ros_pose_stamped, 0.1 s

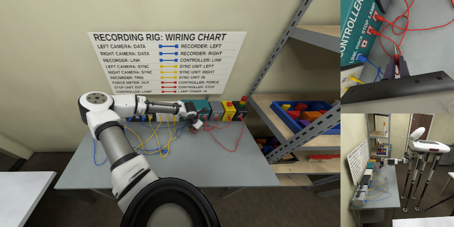R 691 -159 96, 25 -32 -91, -79 -61 0, 12. Base. Head 0 46. Camera 251 0 671, 70 0 -72, 0 -100 0
pose: {position: {x: 0.6910, y: -0.1589, z: 0.0962}, orientation: {x: 0.879, y: -0.431, z: 0.186, w: 0.090}}
gripper: {position: 0.0121}
base: {forward: 0.0000, left: 0.0000, turn_left: 0.000}
head: {pan: 0.000, tilt: 0.798}

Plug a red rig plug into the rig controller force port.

pose: {position: {x: 0.7052, y: -0.1570, z: 0.0916}, orientation: {x: 0.932, y: -0.297, z: 0.197, w: 0.062}}
gripper: {position: 0.0001}
base: {forward: 0.0000, left: -0.0001, turn_left: 0.000}
head: {pan: 0.002, tilt: 0.798}
